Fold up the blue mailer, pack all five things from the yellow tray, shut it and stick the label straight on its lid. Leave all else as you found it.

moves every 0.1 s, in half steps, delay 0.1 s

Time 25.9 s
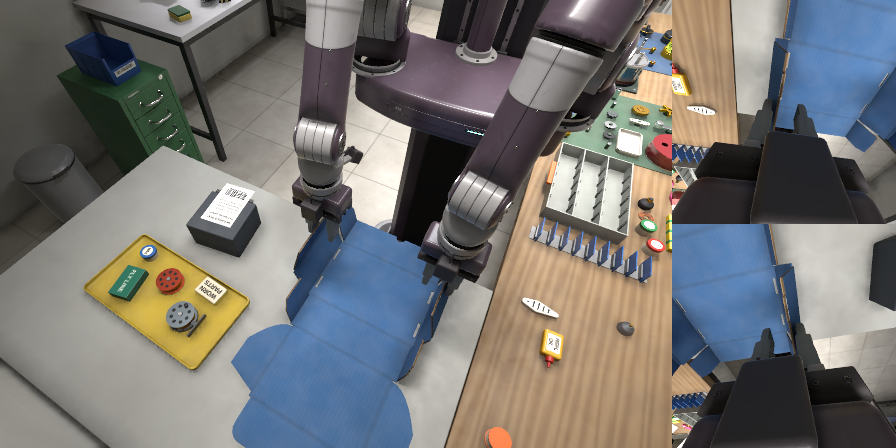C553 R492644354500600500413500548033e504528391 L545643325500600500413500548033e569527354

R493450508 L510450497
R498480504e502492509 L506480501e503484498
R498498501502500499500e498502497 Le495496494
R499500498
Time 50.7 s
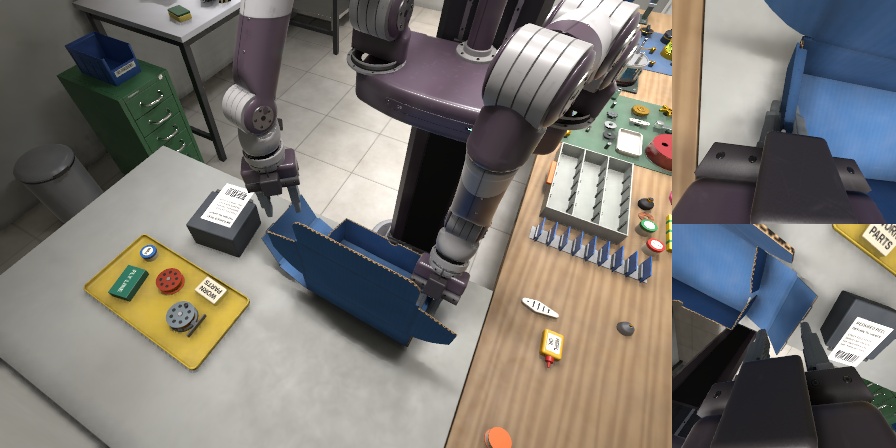C553 R470642366512599497401512494043e487528399 L541676321475588460415500553013e553556342

R466510515500536497495
R468514514500536497495
R471520511502534496495
R474524509502534496495
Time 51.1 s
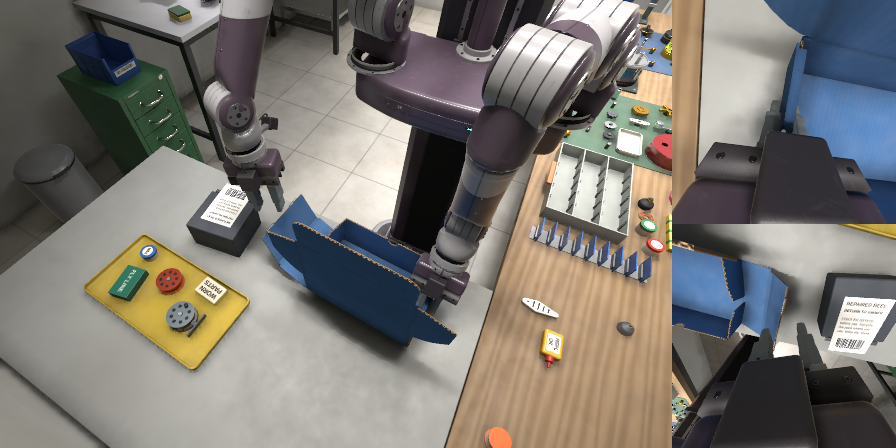C553 R463645369514599495403515521033e481531401 L541676321475588460415500553013e553556342

R479530505502536496495
R485536503500536497495
R496550501502528499495
R505556496500520497520
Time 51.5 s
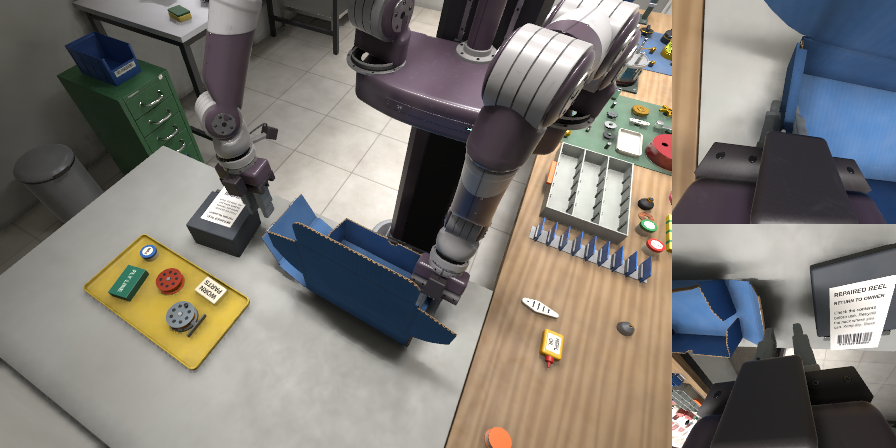C553 R459652371515599492412517545023e476538399 L541676321475588460415500553013e553556342

R519536489498512497500
R530508483495504494540
R540496480494500492528
R547498476492500489517
